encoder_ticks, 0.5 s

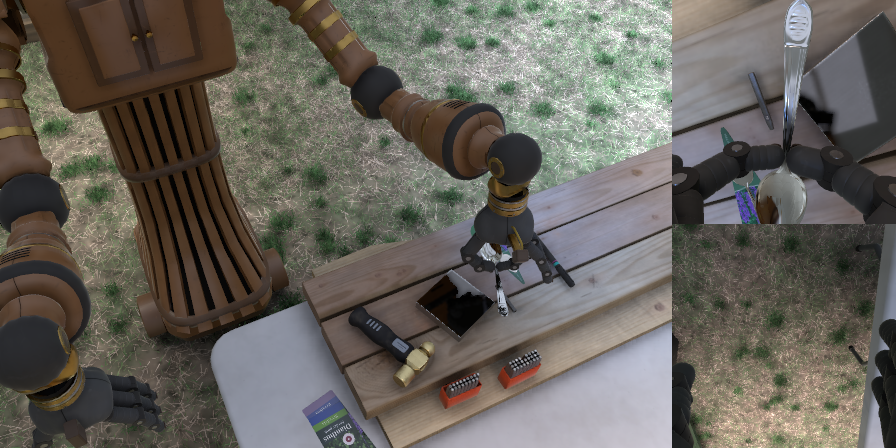R joints 54 0 62 0 -115 -90, 700 -236 913, 0 0 -100, 0 100 0, 126, tips 0 -75 145, 23 74 147, 0 74 147, -23 74 147. L joints 40 22 71 21 -102 59, 674 424 856, 18 -2 -98, -40 -91 -6, 1, tips 0 11 129, 23 -83 142, 0 -7 131, -23 -82 143. Torso joints 705. Camera 1084 -63 1713, -56 26 -79, 41 91 0
2658,2047,2749,2047,738,1023,126,0,-75,145,23,74,147,0,74,147,-23,74,147,2507,2302,2851,2282,889,2718,1,0,11,129,23,-83,142,0,-7,131,-23,-82,143,705

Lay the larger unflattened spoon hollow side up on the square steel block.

2657,2047,2750,2047,737,1023,126,0,-75,145,23,74,147,0,74,147,-23,74,147,2495,2216,2882,2213,876,2744,0,0,8,127,23,-83,142,0,-2,128,-23,-82,143,705
